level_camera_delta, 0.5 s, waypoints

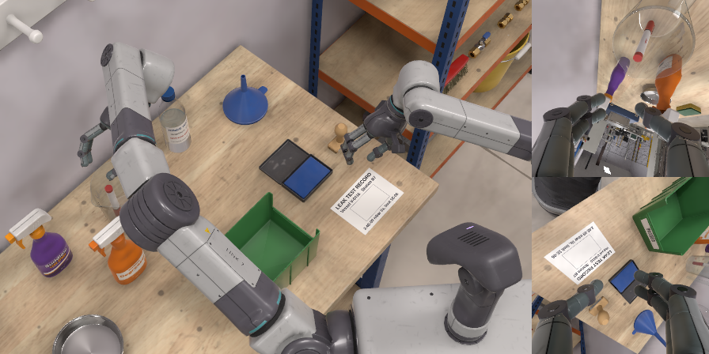R 175 1461 886, -43 89 -15, -86 -45 -22, 42, tips 0 -33 146, 12 27 147, -12 27 147. L -375 1389 824, -53 69 -50, 84 31 -45, 40, tips 0 29 146, 12 -28 147, -12 -28 147. Camera 2529, -2 87 50, 100 2 0

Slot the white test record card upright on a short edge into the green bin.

R482554512495492521492t500506500i500498500m500498500 L500500500500500500501t500500500i500500500m500500500
